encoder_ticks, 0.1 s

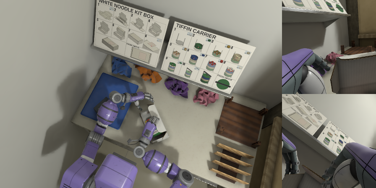R joints 77 22 -83 115 -43 -90 83, 551 12 991, 85 -3 -53, 53 -2 85, 0, tips 16 34 125, 22 50 126, 4 49 124, -12 54 121. L joints 67 17 -8 73 71 -71 -23, 634 99 930, 0 -59 -81, -79 49 -36, 80, tips 15 0 125, 21 -96 126, 4 -94 126, -13 -92 123. Torso joints 417. Base. Camera 157 -100 2332, 35 17 -92, 43 -90 -1
2921,2298,1106,3358,1561,1027,2990,0,16,34,125,22,50,126,4,49,124,-12,54,121,2808,2236,1959,2878,2854,1239,1784,80,15,0,125,21,-96,126,4,-94,126,-13,-92,123,417,0,0,2048

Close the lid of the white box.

2922,2299,1106,3358,1563,1029,2990,0,14,43,123,21,44,123,4,49,124,-12,54,121,2894,2222,1926,2759,2881,1201,1651,86,15,3,125,21,-97,126,4,-97,125,-13,-98,122,417,0,0,2048
